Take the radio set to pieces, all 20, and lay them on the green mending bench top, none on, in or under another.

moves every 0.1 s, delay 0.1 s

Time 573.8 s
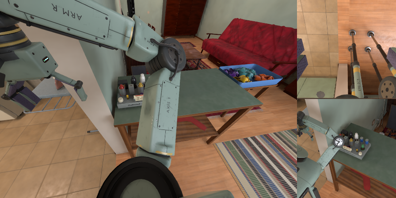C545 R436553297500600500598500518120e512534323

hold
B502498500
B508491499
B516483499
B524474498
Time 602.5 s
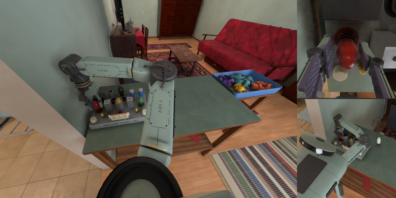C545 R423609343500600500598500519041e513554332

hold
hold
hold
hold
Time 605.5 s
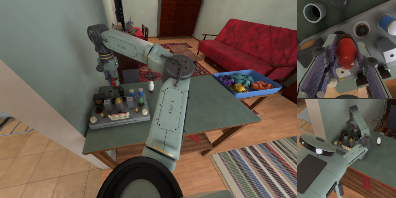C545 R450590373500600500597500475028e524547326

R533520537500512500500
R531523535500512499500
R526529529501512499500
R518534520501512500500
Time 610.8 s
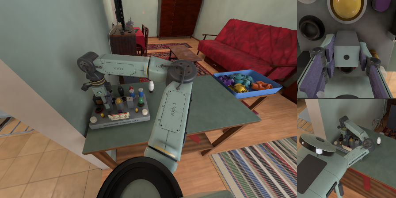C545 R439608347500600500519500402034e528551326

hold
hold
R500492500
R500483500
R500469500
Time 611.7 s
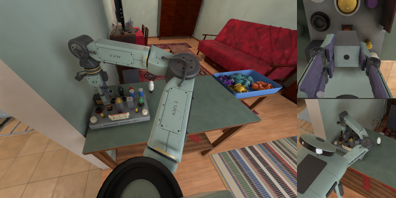C545 R439593347500600500519500402034e527545324

hold
hold
hold
R502489498
R507478495
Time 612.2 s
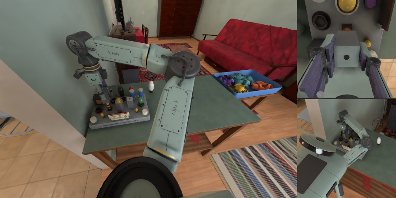C545 R439591347500600500519500402034e526544324

R520473485
R532479476
R541491470
R544503468
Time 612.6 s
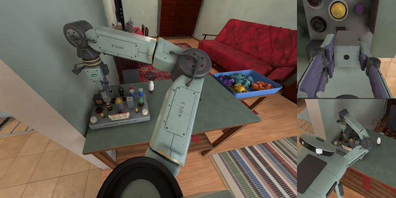C545 R447582341499600501519501402034e533540319

R543514468
R542521468
R540528470
R536533473
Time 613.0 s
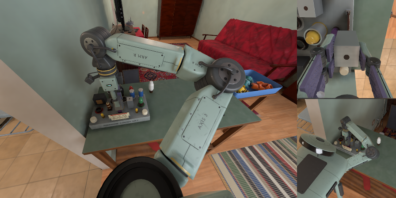C545 R464586328499600501519501402034e551544309

R532540475
R527544479
R521548484
R514547490
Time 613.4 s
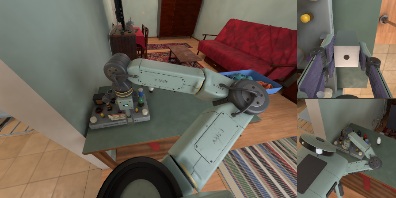C545 R478602318500600501519501402033e566555299

R507538495
R502525498
R500514500
R499507500
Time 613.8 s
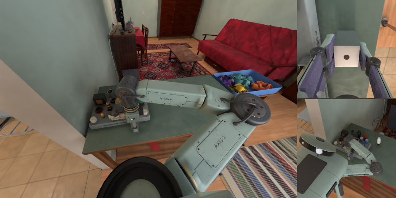C545 R482618315500600500519500402034e570563296

R500503500
R500502500500500500515
R500501500500500500510
R500501500
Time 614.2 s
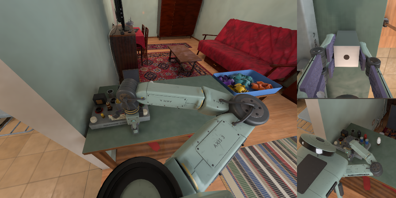C545 R482620315500600500519500402034e570564296

hold
hold
hold
R500490500
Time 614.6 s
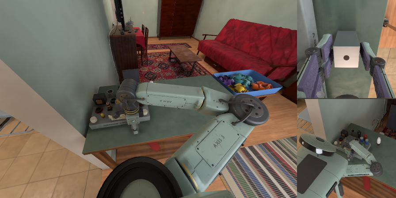C545 R482620315500600500519500402044e570564296

R500479500
R500465501
R497458502
R487458510
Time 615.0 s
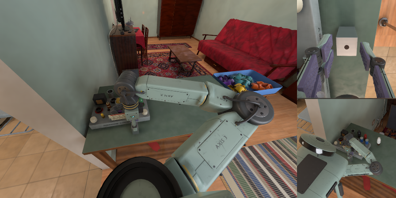C545 R482610315500600500519501402044e570560296

R476466518499500499487
R466476525
R462483528500500500500
R459488530
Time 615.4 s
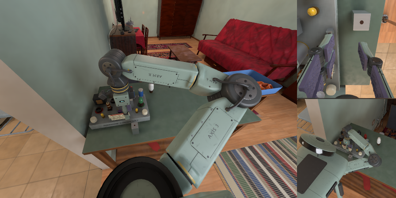C545 R471597323501600499519499402034e560551303

R459491531
R458495532
R458497532
R459500530
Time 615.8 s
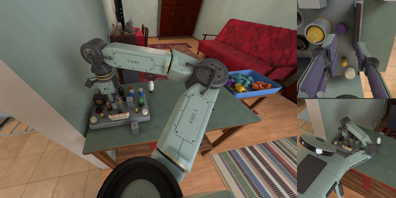C545 R454593336500600499519499402031e543546316

R464502528
R472504522
R483506513
R492504506
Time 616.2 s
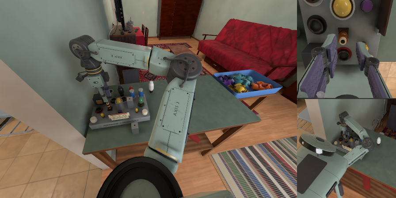C545 R441594346501600499519499402031e528545324

hold
hold
hold
R500509500
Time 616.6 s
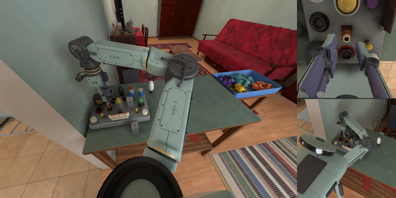C545 R439595347500600500519500402031e526546325

R500519500
R500531500
R500536500
R500531499
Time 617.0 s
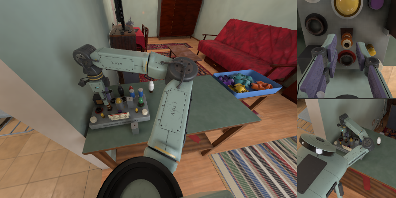C545 R439604347500600500519500402031e527549326

R500521499
R501510500
R500505500
R500502500
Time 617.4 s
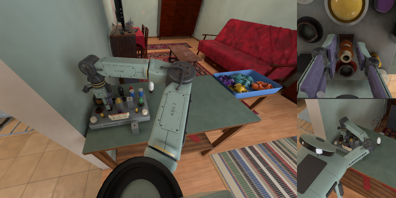C545 R439612346500600500519500402031e528553327

hold
hold
R500500500500500500484
hold
hold
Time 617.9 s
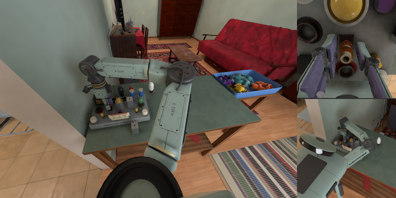C545 R439612346500600500519500402030e528553327

hold
hold
hold
hold
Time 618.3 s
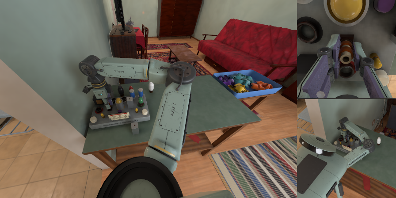C545 R439612346500600500519500402019e528553327

hold
R500491500
R500483500
R500478500
R500480500
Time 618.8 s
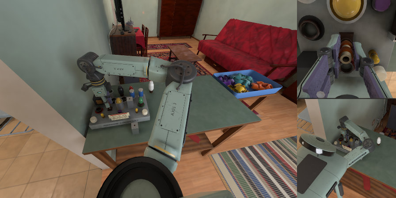C545 R439608346500600500519500402019e528552326

R500488500
hold
hold
hold
R501496510
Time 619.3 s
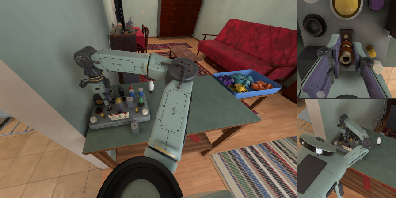C545 R439603346500600500519500402019e527549326

R502492521
R503487535
R504485544
R505485550
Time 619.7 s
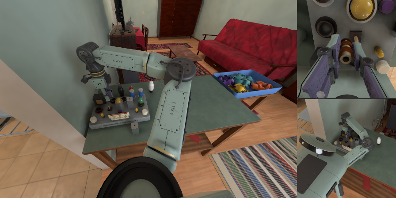C545 R440600354500600500519500402019e525549326

R505487551
R505489551
R505492552
R505496554
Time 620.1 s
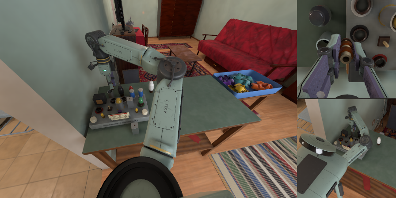C545 R442595375500600499519499402019e518550329

R504502553
R504513549
R504524545
R503538531
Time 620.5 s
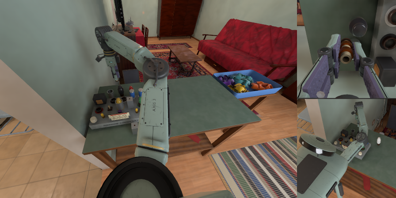C545 R444595397500600499519499402019e504553332

R501548518
R500550508
R500548503
R500536500
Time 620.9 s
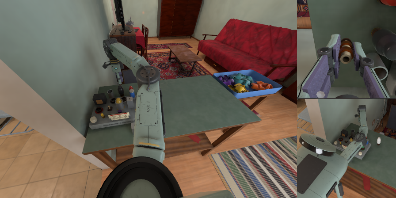C545 R445613406500600500519500402019e500562335

R500524499
R500512500
R500507500
R500504500
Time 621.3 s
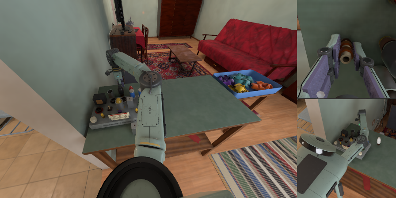C545 R445624406500600500519500402019e502567336

R500502500500500500515
R500502500500500500512
R500501500
hold
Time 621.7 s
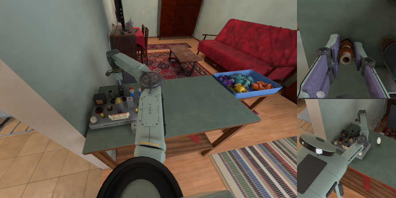C545 R445626406500600500519500402025e502568336

hold
hold
R500490500
R500478500
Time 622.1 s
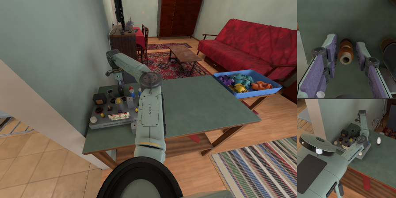C545 R445625406500600500519500402031e502568336

R500462500
R500453499
R500448496
R501450491500500500521
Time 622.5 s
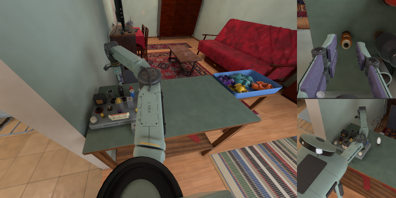C545 R445612406500600500519500402031e500561335

R504457478
R507468465
R509479456
R510487451
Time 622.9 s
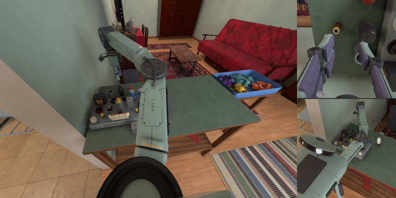C545 R446594397500600501519501402044e507552332

R510495448
R510498447
R510502447
R510505447
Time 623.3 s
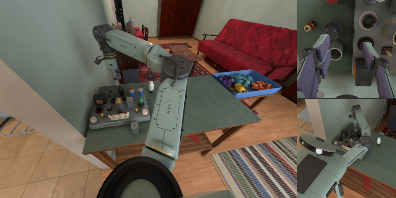C545 R450590377500600502519502402052e524547326

R510507449
R508508454
R506507465
R504505477
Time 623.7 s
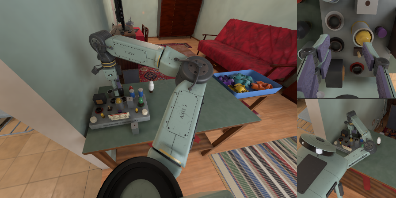C545 R454592356500600502519502402052e537546320

R502502489
hold
hold
hold
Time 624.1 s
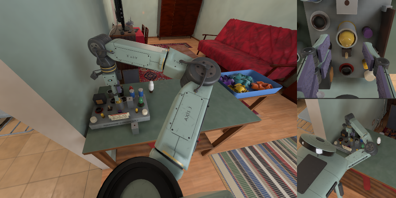C545 R455594349500600501519501402052e540546318

R499508500
R499516500
R499527500
R500531500
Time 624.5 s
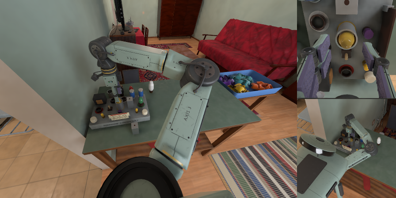C545 R455597350500600500519500402052e540547319

R500527500
R500517500500500500500
R500509500
R500505500
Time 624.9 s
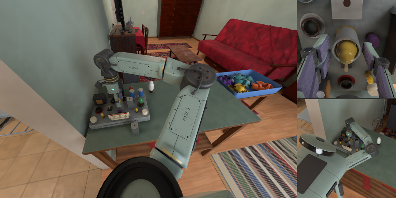C545 R455607349500600500519500402052e541552320

hold
hold
R500500500500500500485
hold
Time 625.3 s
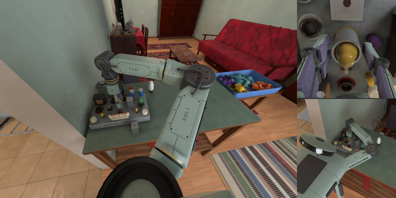C545 R455608349500600500519500402052e541553320

hold
hold
hold
hold
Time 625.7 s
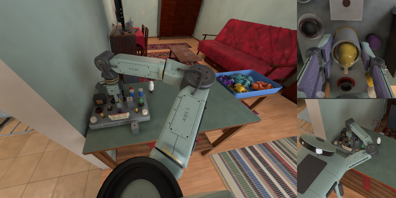C545 R455609349500600500519500402042e541553320

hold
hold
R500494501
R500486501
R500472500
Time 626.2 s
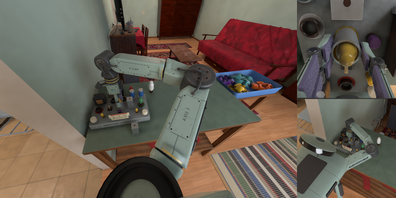C545 R455607349500600500519500402041e541552320

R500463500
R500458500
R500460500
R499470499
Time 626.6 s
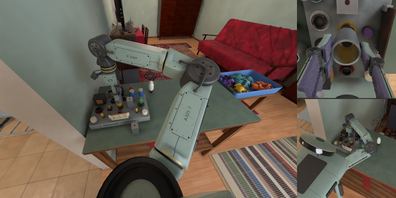C545 R455592350500600500519500402042e539546319

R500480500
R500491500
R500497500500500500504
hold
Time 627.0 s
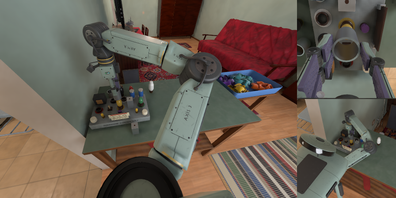C545 R455585349500600500519500402042e538542317

hold
hold
hold
R509493502
R520487504
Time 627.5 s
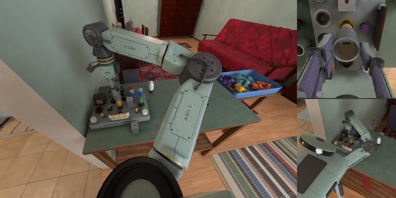C545 R455585349500600500519500402041e538542317

R536487507
R549494509
R556500511
R556505511
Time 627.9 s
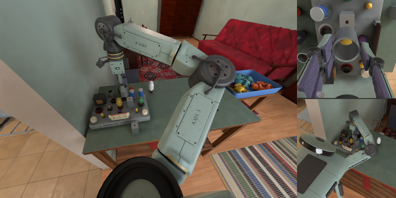C545 R469580352499600500519500402041e547543312

R555509511
R555512510
R555515510
R554518510e523503473
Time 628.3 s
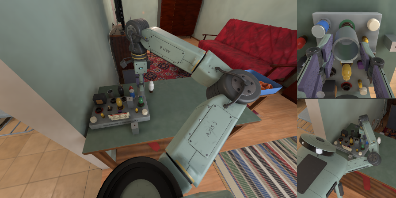C545 R492584357499600500519500402041e560549303

R552522510e520501473
R550525510e519509477
R546531509
R543537508
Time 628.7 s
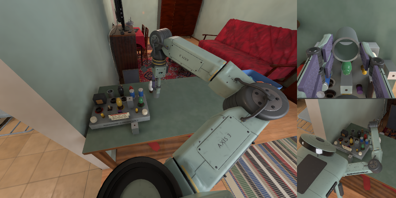C545 R513592361500600500519500402041e569552293

R532542506
R523545504
R511537503
R504525501
